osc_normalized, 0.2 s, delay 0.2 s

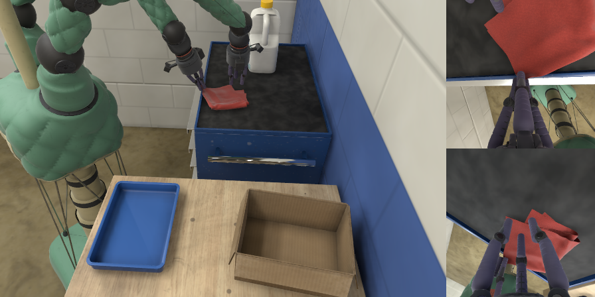R 595 -280 1008, 12 17 -98, 40 -91 -11, 33. L 481 -209 992, 35 -11 -93, -42 -91 -5, 5. Camera -200 -1089 1677, 50 55 -67, 75 -67 0

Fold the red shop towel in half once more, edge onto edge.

[0.000, 0.000, 0.000, 0.000, 0.000, 0.000, 0.34, -0.005, -0.006, 0.025, -0.002, -0.103, 0.032, 1.00]
